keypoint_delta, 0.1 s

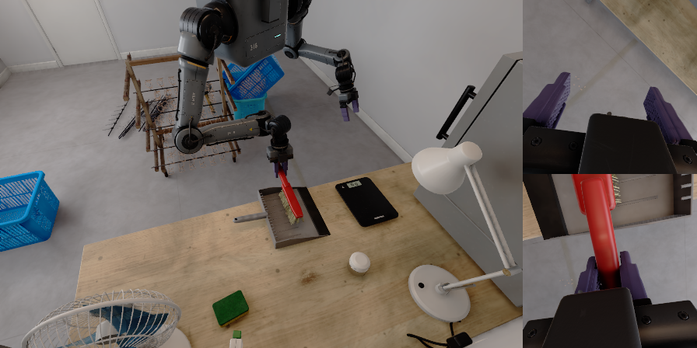R 75 774 729, 6 98 -21, -97 0 -26, 26. L 453 749 1114, 33 90 -28, -65 0 -76, 94. Base. Camera 851, 0 73 68, 100 0 0

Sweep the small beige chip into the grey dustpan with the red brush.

R515487504476499491526499504 L500500500
